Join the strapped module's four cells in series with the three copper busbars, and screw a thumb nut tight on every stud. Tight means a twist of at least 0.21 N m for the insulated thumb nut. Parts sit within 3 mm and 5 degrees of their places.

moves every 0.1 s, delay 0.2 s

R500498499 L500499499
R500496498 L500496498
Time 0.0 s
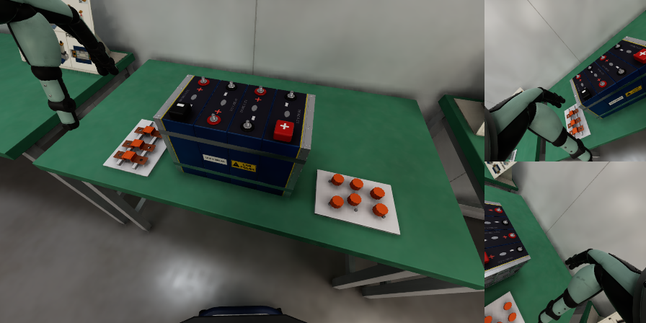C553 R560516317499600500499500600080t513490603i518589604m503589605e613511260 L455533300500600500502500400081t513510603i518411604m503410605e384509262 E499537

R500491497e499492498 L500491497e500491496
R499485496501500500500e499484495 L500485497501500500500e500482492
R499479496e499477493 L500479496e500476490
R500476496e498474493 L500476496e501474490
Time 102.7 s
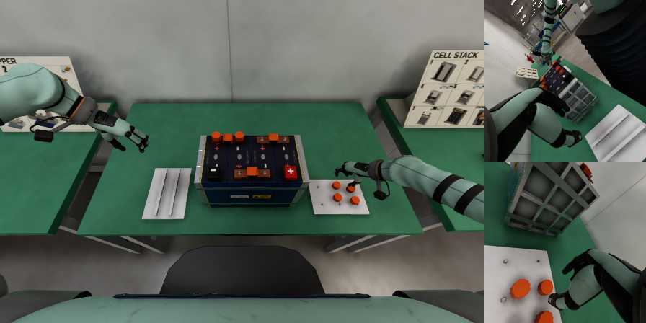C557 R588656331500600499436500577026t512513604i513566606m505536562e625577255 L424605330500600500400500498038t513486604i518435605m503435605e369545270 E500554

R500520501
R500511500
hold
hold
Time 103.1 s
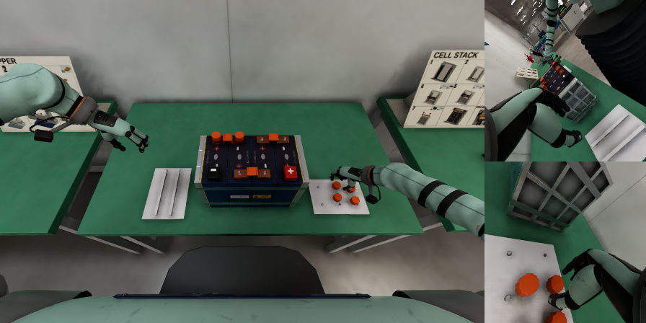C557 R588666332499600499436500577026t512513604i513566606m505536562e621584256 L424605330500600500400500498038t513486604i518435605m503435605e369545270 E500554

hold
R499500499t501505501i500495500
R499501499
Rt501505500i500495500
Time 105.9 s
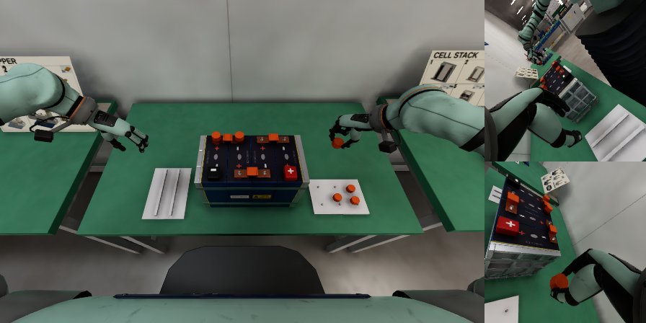C557 R563609338500600499433501574012t513521604i513556605m505537553e627556265 L424605330500600500400500498038t513486604i518435605m503435605e369545270 E500554

R452496510501499500500
R452499509501498500500
R452499510
R451499511500499501500
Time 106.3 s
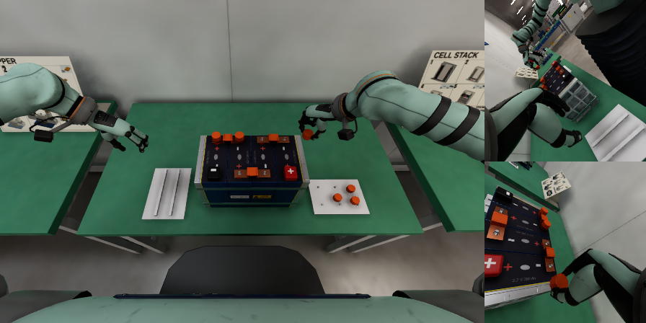C557 R542607343500600499431501573012t513521604i513556605m505537553e618563280 L424605330500600500400500498038t513486604i518435605m503435605e369545269 E500554

R452501510500499501500
R455506509501499501500
R468513505
R483518502
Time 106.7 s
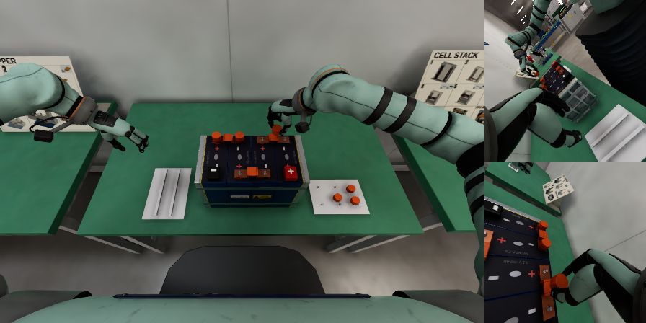C557 R521608348500600499430501571012t513521604i513556605m505537553e603568295 L424605330500600500400500498038t513486604i518435605m503435605e369545269 E500554

R495513500
hold
Rt500516496
hold
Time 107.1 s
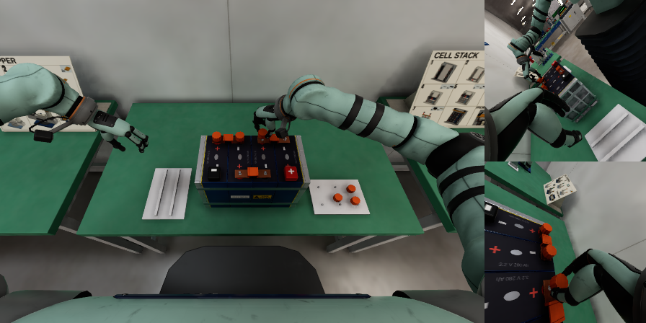C557 R514614349500600499430500571012t513521604i513556605m505537553e595573298 L424605330500600500400500498038t513486604i518435605m503435605e369545269 E500554

R500499499
hold
R501499498
R503500496
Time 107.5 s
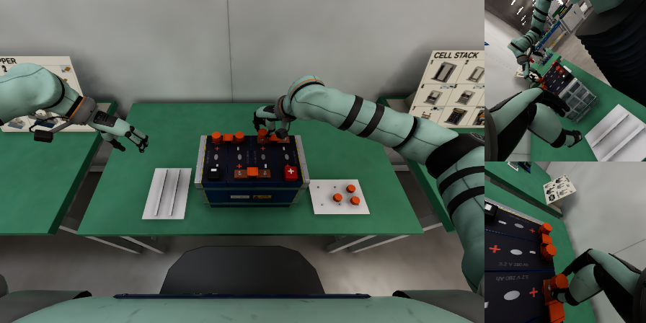C557 R514614350500600500430500571012t513521604i513556605m505537553e595573298 L424605330500600500400500498038t513486604i518435605m503435605e369545269 E500554

R503502497
R502503500
R501503502
R501503501
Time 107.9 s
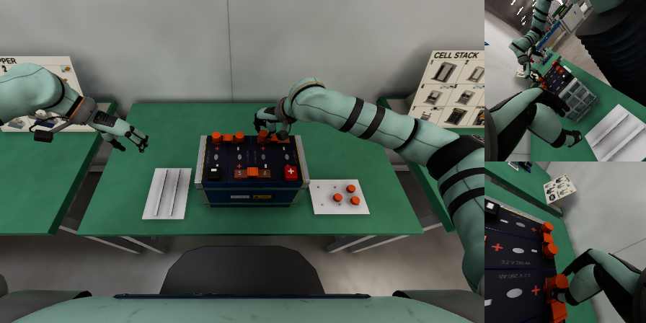C557 R514615349499600500430500571012t513521604i513556605m505537553e595573298 L424605330500600500400500498038t513486604i518435605m503435605e369545269 E500554

R501502499500505499500
R501500499500515499500
R502500499500523500500
R502500499500528500500
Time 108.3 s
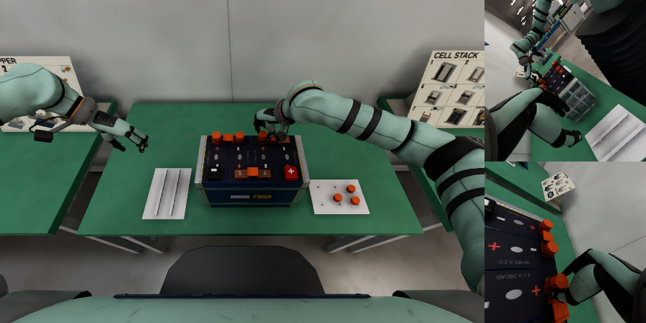C557 R514616350500600499434501575012t512521604i513556605m505537553e595574298 L424605330500600500400500498038t513486604i518435605m503435605e369545269 E500554

R501500499500529500500
R502500499501528500500
R502500499501521500500
R501500499500510500500
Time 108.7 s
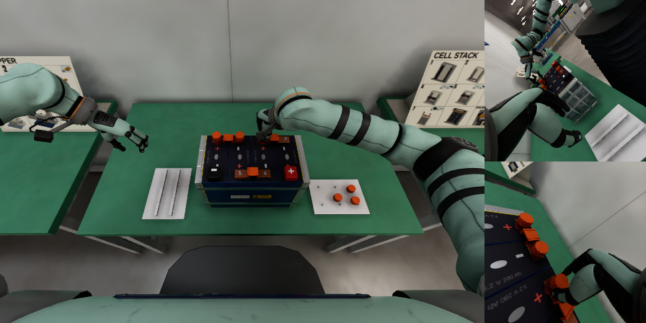C557 R514616350499600499469501595012t512522604i513556605m505537553e591576299 L424605330500600500400500498038t513486604i518435605m503435605e369545269 E500554

hold
hold
hold
Rt501508498i501492498
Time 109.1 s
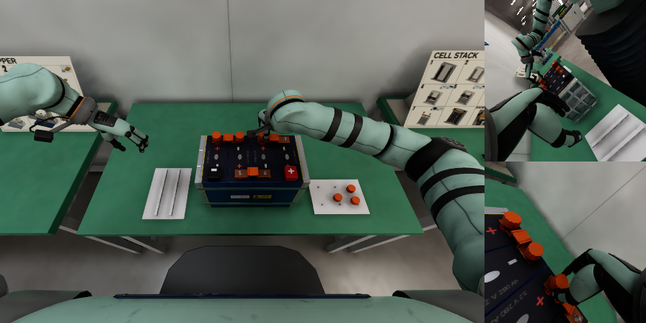C557 R514616350499600500483500599012t512521604i513556605m505537553e588578300 L424605330500600500400500498038t513486604i518435605m503435605e369545269 E500554

R500501500t500501500i500499500
R496501506t500499500i500501500
R491501511t500499500i500502500
R484500507t501501500i500504500
R481500499i500504500
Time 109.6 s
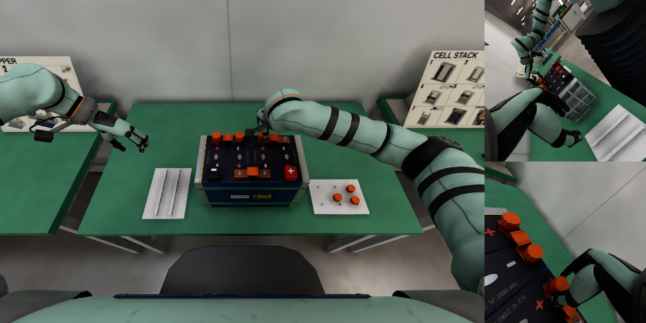C557 R512616352499600499483501599020t510514605i513556605m505537553e587578301 L424605330500600500400500498038t513486604i518435605m503435605e369545270 E500554

R489499485t503507499
R502498473m500499503
R522498476t501501500m500500505
R537498489m500500505
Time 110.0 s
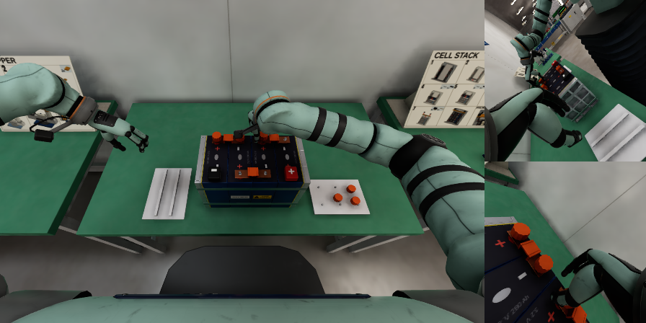C557 R507617348499600499483501599018t512518604i513560605m505537553e582579302 L424606330500600499400500498038t513486604i518435605m503435605e369545269 E500554

R537498509m500500505
R533498527i495492499m500500504
R510499528i496485499
R483499523i499496500m500500502
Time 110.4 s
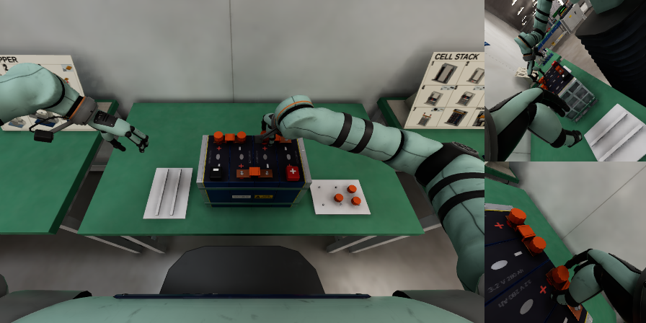C557 R520616348499600500482500598021t512518605i514567606m505537559e594578298 L425606330501600500400501498038t513486604i518435605m503435605e371545269 E500554

R464500505t501500500
R459501487i500501500
R472499473t512505501i500501500
R493498470t516513501
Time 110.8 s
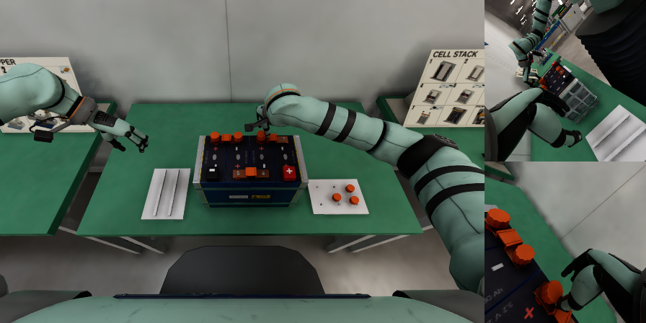C557 R511617354500600499483501598025t497510603i512560606m505536561e584578301 L424605330500600500400500498038t513486604i518435605m503435605e367545269 E500554

R520499479t505505500
R539499493t501501500m500500501
R539498511
R534499527t499499500i497493499
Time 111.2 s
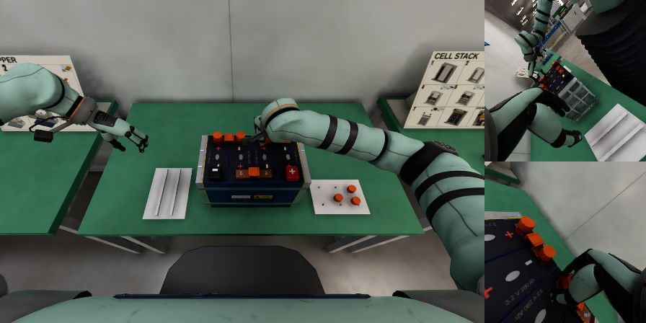C557 R512617344499600500482500598018t514519605i515563606m505537562e588580299 L425606330501600500400501498038t513486604i518435605m503435605e370545269 E500554

R507499526i498489499
R480499520i499497499
R463499504
R459498489t502510499i500501500
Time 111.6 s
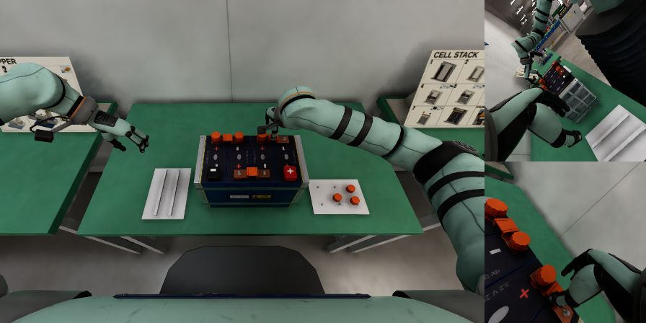C557 R518617354499600499483501598024t512512605i513560605m505537562e590578298 L424605330500600500400500498038t513486604i518435605m503435605e368545270 E500554

R473498476t508514499
R495498470t507514499e505503497
R522498477t502503500
R540498490500500500500t500498501
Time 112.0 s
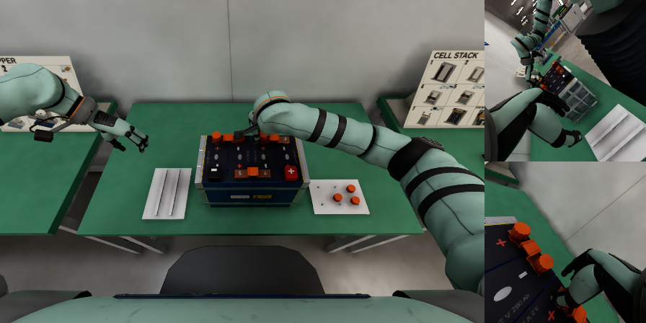C557 R507617348500600499483501599017t512518604i513560605m505537562e582580302 L424606330501600499400501498038t513486604i518435605m503435605e370545269 E500554

R538498509
R534499526
R511499527i494485499
R483498521i498495500
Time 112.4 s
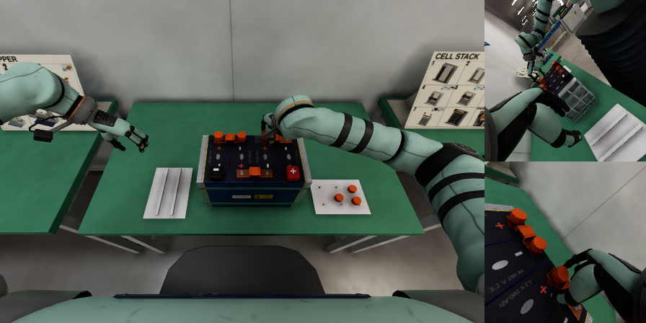C557 R520616348500600500482500598021t513518605i515568606m505537562e594578297 L425605330501600500400501498038t513486604i518435605m503435605e371545269 E500554

R465498505i500499500
R461499489
R473499475t511505500
R493499470t515512500
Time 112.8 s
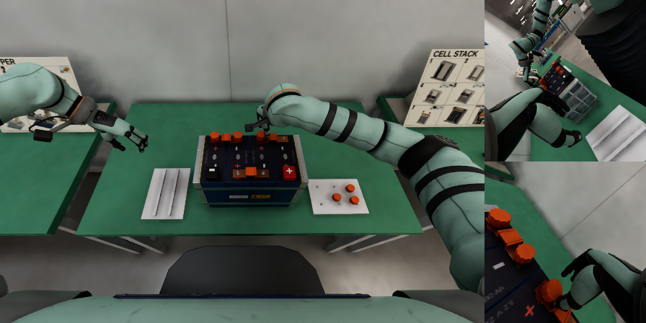C557 R511616353500600499483501599025t499511603i513560606m505537562e584578301 L424605330500600500400500498038t513486604i518435605m503435605e367545269 E500554

R520500479t505505500
R538501494t500501500
R539500512
R535500527
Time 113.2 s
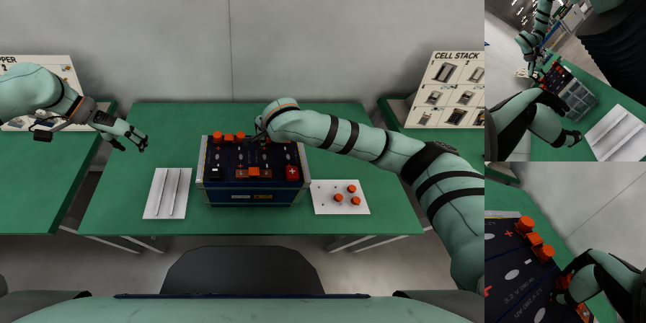C557 R513616344499600500482500598018t514519604i515562606m505537562e588580299 L425605330501600500400501498038t513486604i518435605m503435605e370545269 E500554

R508499526t499499500i497489499
R480498520i499497499
R462498504i499500500e467500516
R457497489t502511499i500501500
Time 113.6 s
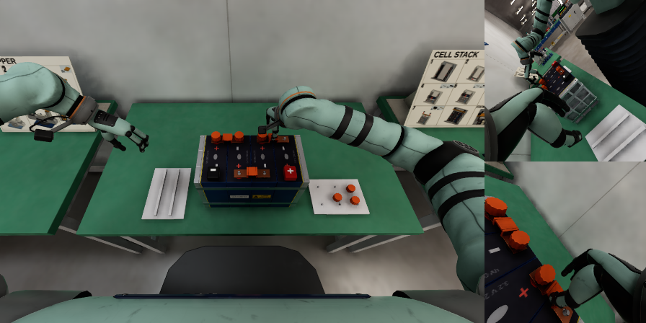C557 R518617354499600499483501598024t511511605i513560605m505537562e591578298 L424605330500600500400500498038t513486604i518435605m503435605e368545270 E500554

R473497477t507514500
R497497472t508515499
R523498479t502503500
R539498492t500498500
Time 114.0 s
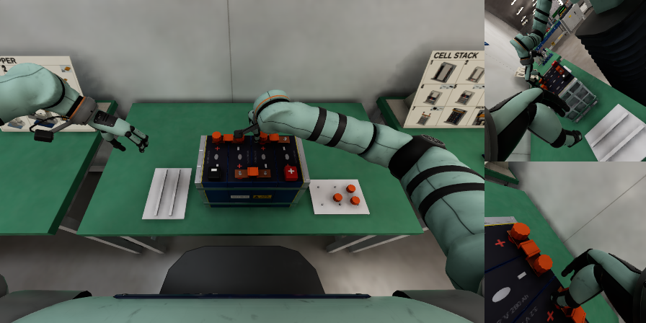C557 R507616348500600499483501599017t512518604i513560605m505537562e582579302 L424606330501600499400501498038t513486604i518435605m503435605e370545269 E500554

R538499509
R531501523i496488499
R505500525i499491499
R479499521i500498500
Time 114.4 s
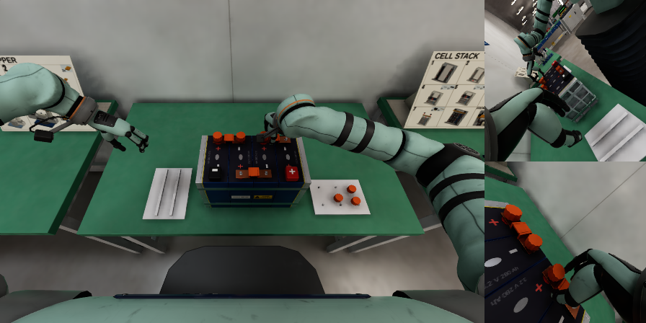C557 R520617348499600500483500598019t513519604i513564606m505537562e593578297 L425605330500600500400500498038t513486604i518435605m503435605e369545269 E500554

R464499506
R461499491t501510499i500501500
R474497477t509514500
R496496471t510517500
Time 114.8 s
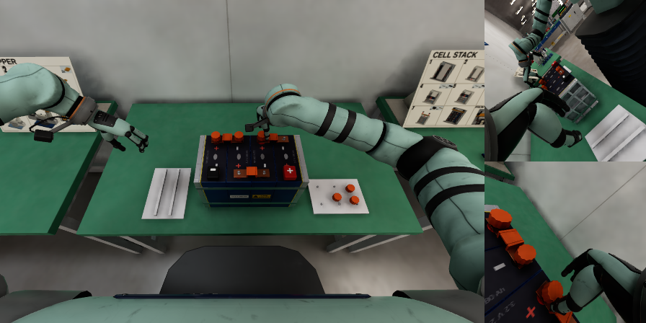C557 R511617354500600499483501599030t503506604i513560605m505537562e585578302 L424605330500600500400500498038t513486604i518435605m503435605e368545270 E500554

R522497478t503505500e524498490
R538498491t500499500
R537499510
R530502524i497488499
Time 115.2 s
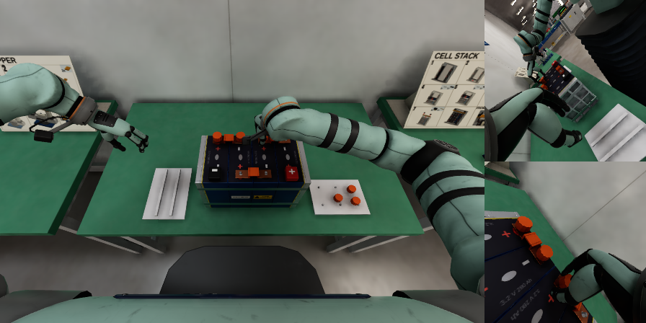C557 R511616345500600500483500599015t514521604i513561605m505537562e588580299 L425606330501600499400501498038t513486604i518435605m503435605e370545269 E500554

R503501525i499491499
R478499519i500498500
R462498504
R459498489t501510499
